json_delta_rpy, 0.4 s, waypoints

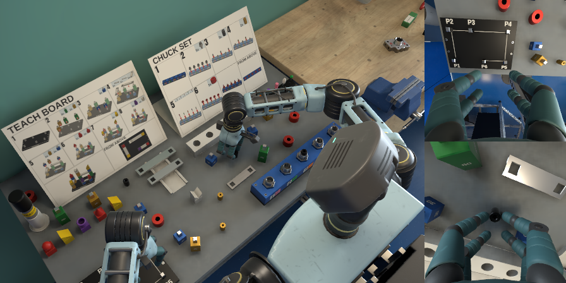R 497 -124 29, 0 0 -100, -38 93 0, 20, tips 19 -17 131, 19 19 131, -19 18 131, -19 -15 131. L 305 331 191, 0 0 -100, 3 -100 0, 44, tips 19 30 131, 19 -30 131, -19 -30 131, -19 30 131. Base. Camera -24 393 1119, 44 -37 -82, -64 -77 0

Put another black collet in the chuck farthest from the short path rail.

{"right": {"position": {"x": 0.4, "y": -0.1, "z": 1.0}, "rotation": {"roll": 0.2, "pitch": -0.3, "yaw": 0.0}, "grip": 0.13, "thumb": {"thumb_x": 0.0, "thumb_y": 1.5, "thumb_z": 0.0}, "index": {"index_x": 0.0, "index_y": -1.8, "index_z": 0.0}, "middle": {"middle_x": 0.0, "middle_y": -1.8, "middle_z": 0.0}, "ring": {"ring_x": 0.0, "ring_y": 7.7, "ring_z": 0.0}}, "left": {"position": {"x": -0.3, "y": -0.8, "z": 0.3}, "thumb": {"thumb_x": 0.0, "thumb_y": 0.1, "thumb_z": -0.5}, "index": {"index_x": 0.0, "index_y": -0.3, "index_z": 0.3}, "middle": {"middle_x": 0.0, "middle_y": -0.3, "middle_z": 0.3}, "ring": {"ring_x": 0.0, "ring_y": 0.3, "ring_z": 0.3}}, "base": {"forward": 0.5, "left": 1.0, "turn_left": 0.0}}
